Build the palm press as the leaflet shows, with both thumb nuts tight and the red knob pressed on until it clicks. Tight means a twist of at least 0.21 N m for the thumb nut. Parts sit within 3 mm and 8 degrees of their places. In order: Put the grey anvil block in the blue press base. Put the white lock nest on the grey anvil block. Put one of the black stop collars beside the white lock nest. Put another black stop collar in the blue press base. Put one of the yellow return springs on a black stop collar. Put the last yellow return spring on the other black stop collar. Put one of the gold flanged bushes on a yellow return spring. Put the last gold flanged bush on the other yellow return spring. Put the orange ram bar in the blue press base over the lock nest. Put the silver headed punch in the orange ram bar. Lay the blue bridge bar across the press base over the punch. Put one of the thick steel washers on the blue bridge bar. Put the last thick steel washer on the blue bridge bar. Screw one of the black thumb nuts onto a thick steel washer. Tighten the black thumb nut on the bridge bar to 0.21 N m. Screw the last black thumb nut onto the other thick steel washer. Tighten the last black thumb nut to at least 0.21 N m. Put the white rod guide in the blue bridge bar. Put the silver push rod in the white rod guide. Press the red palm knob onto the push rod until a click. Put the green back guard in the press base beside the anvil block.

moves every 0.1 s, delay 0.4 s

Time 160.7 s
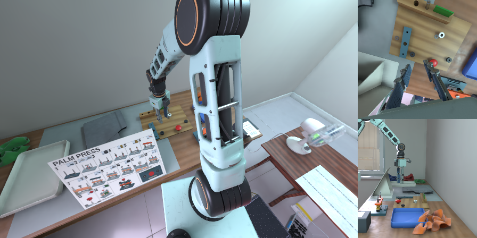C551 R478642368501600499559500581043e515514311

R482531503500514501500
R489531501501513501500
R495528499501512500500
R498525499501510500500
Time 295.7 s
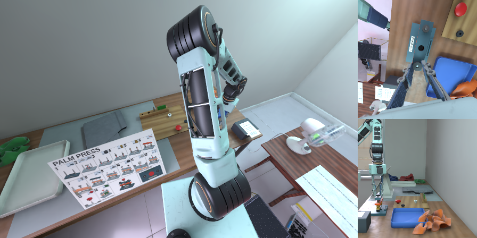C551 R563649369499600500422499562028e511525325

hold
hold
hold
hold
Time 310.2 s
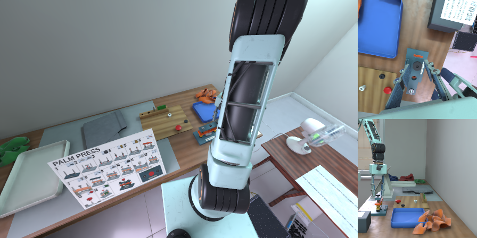C551 R567649366501600498577498437044e538514314

R500500500500500500460
R500500500500500500460
R500500500500500500460
R500500500500500500464
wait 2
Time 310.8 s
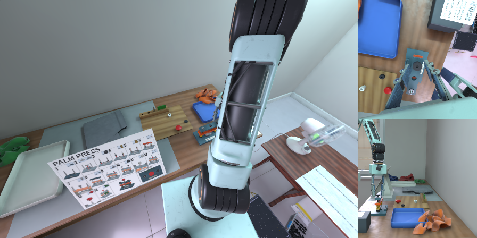C551 R567649366501600498577498436044e538514314

hold
hold
hold
hold
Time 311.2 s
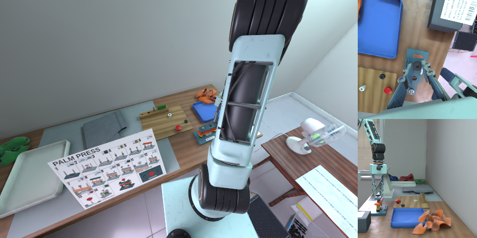C551 R567649366501600498577498436027e538514314

R500500500
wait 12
R500500500500507500500
R500500500500523500500
R500500500500535500500
R500500500500539499500
R500500500499541499500
R500500500500497500500
hold
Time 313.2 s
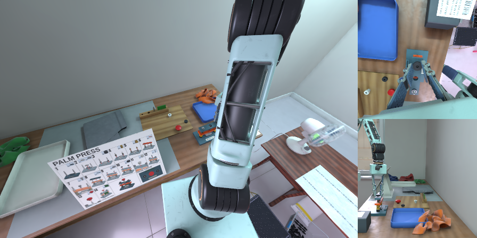C551 R566649365500600498566499425026e537515315

hold
hold
hold
R500500500500500500518
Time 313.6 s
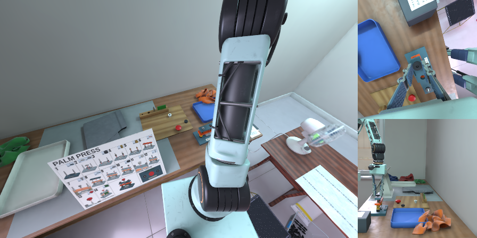C551 R566649365500600498529498404028e534515316

hold
hold
hold
hold
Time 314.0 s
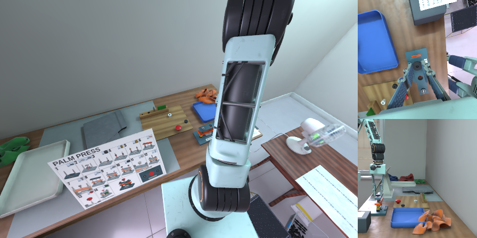C551 R566649365500600498545499411027e535515315

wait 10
R500500500500499500500
hold
R501500500500499500500
hold
hold
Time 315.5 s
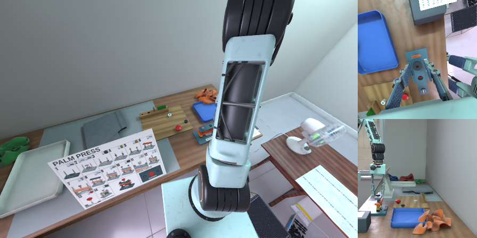C551 R566649365500600498545499411044e535515315

hold
hold
hold
hold
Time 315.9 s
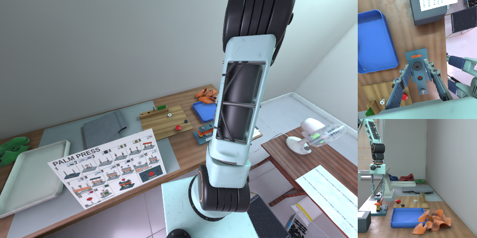C551 R566649365500600498546499411044e535515315

hold
R500500500500500500460
R500500500500500500460
R500500500500500500460
R500500500500500500466
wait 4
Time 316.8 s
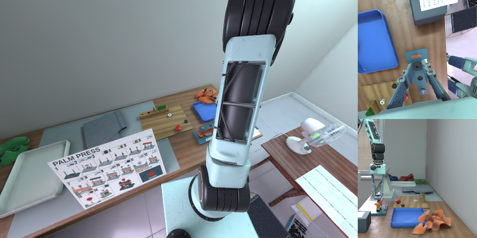C551 R566649365500600498546499411027e535515315

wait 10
R500500500
hold
hold
hold
hold
R500500500500501500500
R500500500500505500500
R500500500500510500500
R500500500500511500500
R500500500500498500500
hold
hold
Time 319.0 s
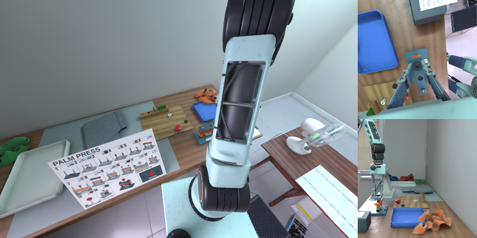C551 R566649365500600498544499410026e535515316

hold
hold
R500500500500500500518
hold
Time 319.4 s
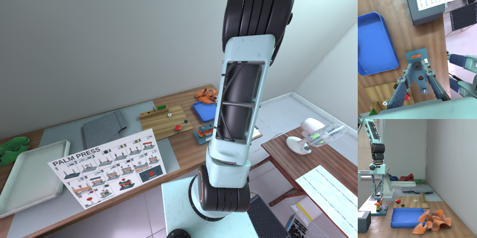C551 R566649365500600498542499409026e535515316

hold
hold
hold
hold
hold
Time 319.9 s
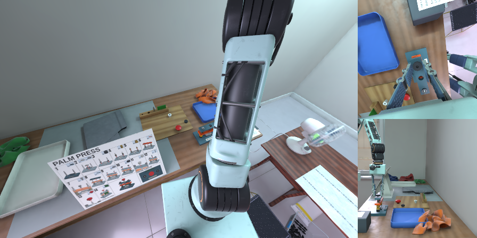C551 R566649365499600498542499409038e535515315

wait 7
R500499500
R500497500
R500494500
R501491500
R501488500500497500500
R501486500500494500500
R500484501500492500500
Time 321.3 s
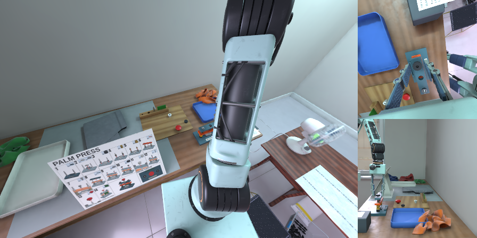C551 R566648365499600498542499409044e535515315

R499485501500490500500
R496485502500489500500
R494485502500488500500
R490488503499487500500
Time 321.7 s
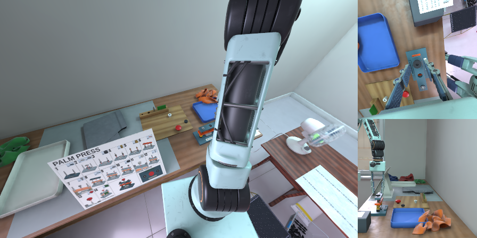C551 R566643365500600499546499411044e535513312

R488492505499487500500
R486496506500486500500
R485500507500485500500
R486502507500485500500
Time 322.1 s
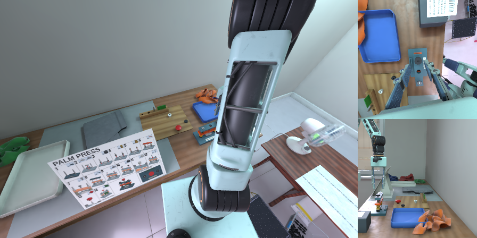C551 R565636366500600499560499420044e534510307

R486503508500484501500
R486504507500484501500
R486504506500484500500
R485504506500483500500
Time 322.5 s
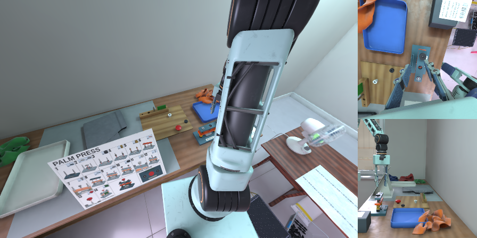C551 R560634369500600498576499435044e533510307

R486503506500483500500
R487503506500483500500
R487503506500482501503
R487503506500482501500
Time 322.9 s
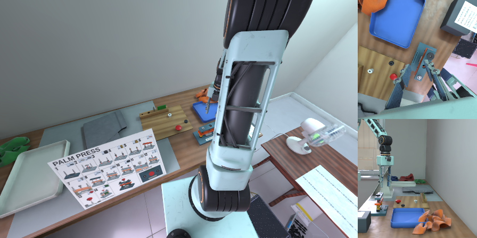C551 R554636372500600498589499455044e532510308

R487503506500482500500
R487503506501482500496
R486504507501482501494
R487504506500482500500
